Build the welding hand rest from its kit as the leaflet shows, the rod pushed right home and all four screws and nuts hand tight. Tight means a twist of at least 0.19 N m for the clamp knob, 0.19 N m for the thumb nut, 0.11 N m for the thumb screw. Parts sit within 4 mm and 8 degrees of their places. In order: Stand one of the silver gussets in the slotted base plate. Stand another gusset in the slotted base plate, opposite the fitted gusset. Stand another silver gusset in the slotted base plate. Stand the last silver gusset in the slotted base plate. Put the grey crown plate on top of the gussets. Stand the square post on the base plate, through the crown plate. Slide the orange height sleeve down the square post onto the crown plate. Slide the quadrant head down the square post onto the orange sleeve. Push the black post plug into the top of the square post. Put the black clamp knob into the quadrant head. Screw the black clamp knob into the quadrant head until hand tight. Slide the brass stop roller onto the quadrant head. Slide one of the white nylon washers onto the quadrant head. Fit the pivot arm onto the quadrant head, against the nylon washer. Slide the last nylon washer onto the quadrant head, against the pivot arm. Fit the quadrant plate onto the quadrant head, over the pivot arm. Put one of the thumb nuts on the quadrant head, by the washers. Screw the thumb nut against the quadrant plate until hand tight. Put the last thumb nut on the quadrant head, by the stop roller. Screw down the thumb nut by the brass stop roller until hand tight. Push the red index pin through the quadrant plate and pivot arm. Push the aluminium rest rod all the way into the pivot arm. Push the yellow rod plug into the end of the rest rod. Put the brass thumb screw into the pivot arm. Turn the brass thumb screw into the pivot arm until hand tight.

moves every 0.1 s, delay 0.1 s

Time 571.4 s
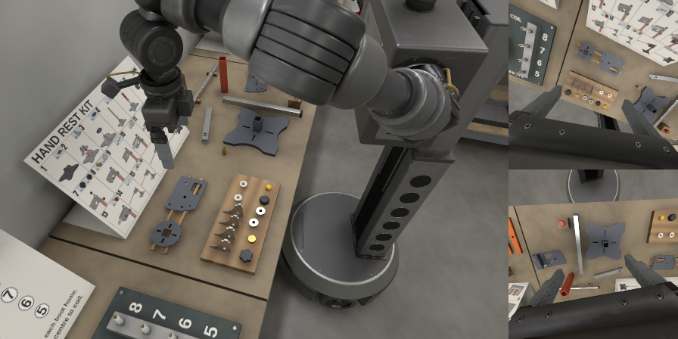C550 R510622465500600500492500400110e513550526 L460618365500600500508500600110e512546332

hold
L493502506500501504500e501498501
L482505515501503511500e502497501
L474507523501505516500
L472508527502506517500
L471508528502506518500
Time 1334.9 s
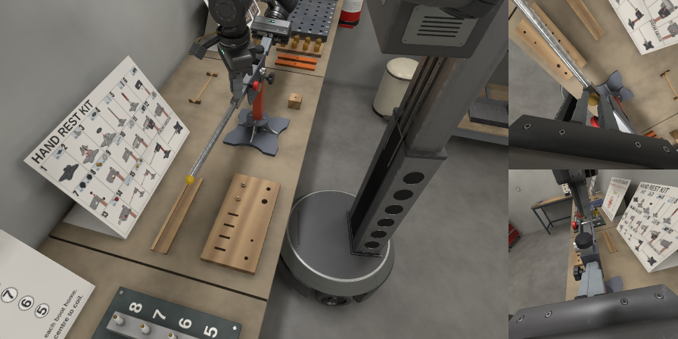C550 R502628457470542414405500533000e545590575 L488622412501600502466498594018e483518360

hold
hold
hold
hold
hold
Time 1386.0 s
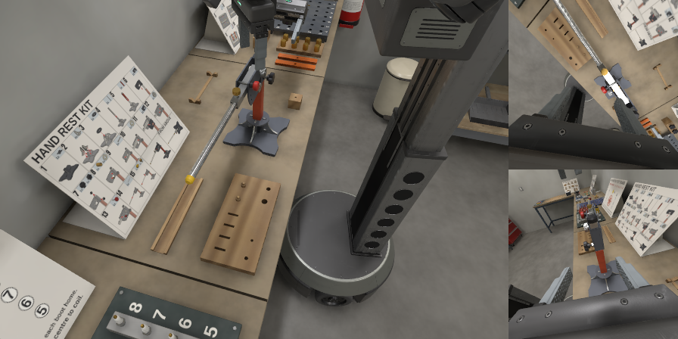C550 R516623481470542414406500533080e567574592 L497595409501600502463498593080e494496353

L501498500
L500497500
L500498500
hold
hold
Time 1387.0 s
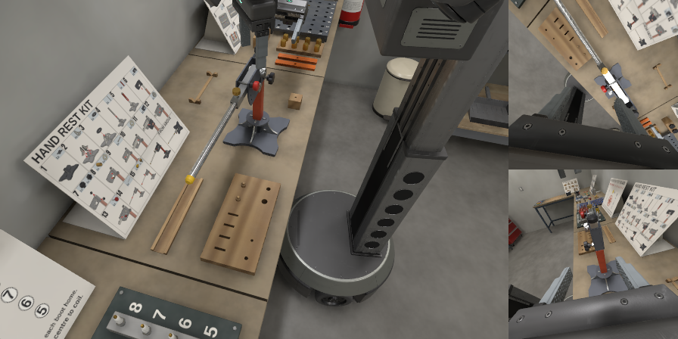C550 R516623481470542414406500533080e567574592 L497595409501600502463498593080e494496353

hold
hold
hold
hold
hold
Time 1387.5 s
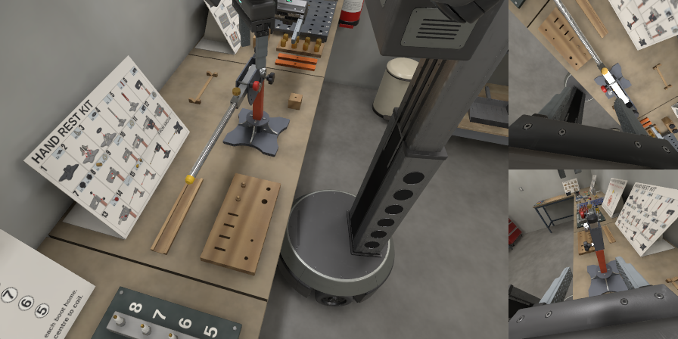C550 R516623481470542414406500533080e567574592 L497595409501600502463498593080e494496353

done
